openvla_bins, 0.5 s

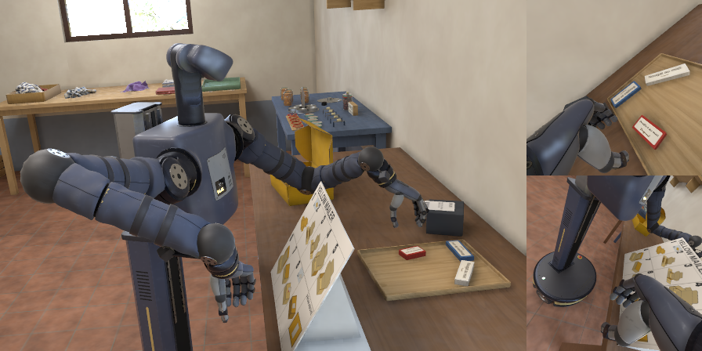R -74 276 1124, 6 95 30, 15 -31 94, 42, tips 15 18 124, 21 75 126, 4 75 125, -12 75 121, -28 78 109. L 427 139 1595, 6 96 26, -100 5 3, 54, tips 15 -12 124, 21 -81 126, 4 -82 125, -12 -82 122, -28 -84 109. Base. Camera 1517, -6 -95 -31

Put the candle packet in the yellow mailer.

128 128 128 128 128 128 111 128 128 128 128 128 128 128 128 128 128 128 128 128 128 128 205 144 101 132 119 126 144 128 128 128 128 128 128 128 128 128 128 128 128 128 128 128 128 128 128
